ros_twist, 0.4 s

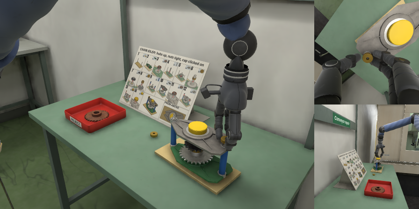R 153 -870 158, 0 1 -100, 100 8 0, 31, tips 0 -28 177, 15 26 178, -15 26 178. Base. Camera -477 -731 562, 90 8 -44, 9 -100 0

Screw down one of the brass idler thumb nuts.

twist: {linear: {x: 0.003, y: -0.002, z: 0.001}, angular: {x: -0.01, y: 0.00, z: 1.85}}
gripper: {position: 0.032}
thumb: {thumb_x: 0.000, thumb_y: 0.000, thumb_z: 0.000}
index: {index_x: 0.000, index_y: 0.000, index_z: 0.000}
middle: {middle_x: 0.000, middle_y: 0.002, middle_z: -0.001}
cmd_vel: {linear: {x: 0.000, y: 0.000}, angular: {z: 0.000}}
